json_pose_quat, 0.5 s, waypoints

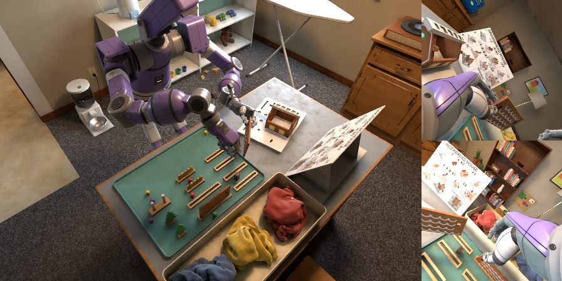R 665 -62 1062, 0 1 -100, 94 33 0, 32, tips 15 23 125, 24 70 126, 6 70 126, -10 40 66. L 568 142 993, 74 -67 9, -67 -72 17, 1, tips 14 -38 124, 24 -53 125, 3 -54 125, -10 -43 56. Base. Camera 1111 -478 1816, -52 40 -76, 61 79 -1
{"right": {"position": [0.665, -0.062, 1.062], "rotation": [0.003, -0.580, -0.815, -0.002], "gripper": 0.032, "thumb": [0.015, 0.023, 0.125], "index": [0.024, 0.070, 0.126], "middle": [0.006, 0.070, 0.126], "ring": [-0.010, 0.040, 0.066]}, "left": {"position": [0.568, 0.142, 0.993], "rotation": [0.324, 0.648, -0.189, 0.663], "gripper": 0.001, "thumb": [0.014, -0.038, 0.124], "index": [0.024, -0.053, 0.125], "middle": [0.003, -0.054, 0.125], "ring": [-0.010, -0.043, 0.056]}, "base": [0.000, 0.000, 0.000]}

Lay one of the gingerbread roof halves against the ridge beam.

{"right": {"position": [0.710, -0.138, 0.999], "rotation": [0.002, -0.664, -0.748, -0.003], "gripper": 0.030, "thumb": [0.015, 0.024, 0.125], "index": [0.024, 0.069, 0.126], "middle": [0.006, 0.069, 0.126], "ring": [-0.010, 0.041, 0.065]}, "left": {"position": [0.553, 0.175, 0.987], "rotation": [0.281, 0.650, -0.007, 0.705], "gripper": 0.000, "thumb": [0.017, -0.067, 0.110], "index": [0.020, -0.037, 0.119], "middle": [0.005, -0.041, 0.118], "ring": [-0.010, -0.042, 0.056]}}
